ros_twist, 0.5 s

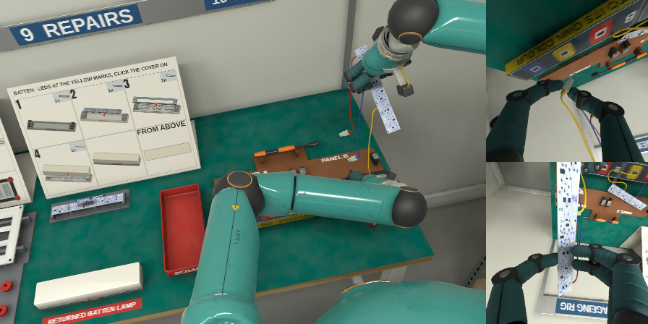R 565 -138 316, 47 -1 -88, -16 98 -10, 16, tips 0 -19 130, 12 14 130, -12 14 131. L 498 -128 84, 78 -4 -62, 34 86 37, 27, tips 0 9 142, 12 -13 143, -12 -57 147. Base. Camera -82 176 910, 65 -3 -76, -17 -98 -10

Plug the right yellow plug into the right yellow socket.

right_twist: {linear: {x: 0.000, y: 0.001, z: -0.001}, angular: {x: 0.00, y: 0.00, z: 0.00}}
right_gripper: {position: 0.002}
right_thumb: {thumb_x: 0.000, thumb_y: 0.000, thumb_z: 0.000}
right_index: {index_x: 0.000, index_y: 0.000, index_z: 0.000}
right_middle: {middle_x: 0.000, middle_y: 0.000, middle_z: 0.000}
left_twist: {linear: {x: 0.000, y: 0.000, z: -0.002}, angular: {x: -0.02, y: 0.00, z: 0.01}}
left_gripper: {position: 0.010}
left_thumb: {thumb_x: 0.000, thumb_y: -0.007, thumb_z: 0.001}
left_index: {index_x: 0.000, index_y: 0.004, index_z: -0.003}
left_middle: {middle_x: 0.000, middle_y: 0.000, middle_z: 0.000}
cmd_vel: {linear: {x: 0.000, y: 0.000}, angular: {z: 0.000}}
